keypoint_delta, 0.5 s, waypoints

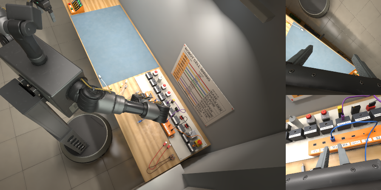R 204 1245 570, 63 71 32, 45 0 -89, 24. L -547 847 982, 0 100 0, -81 0 59, 110. Base. Camera 1360, 10 89 44, 99 -11 0

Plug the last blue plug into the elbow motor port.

R481471496479527486477529450 L500499500 B500500500
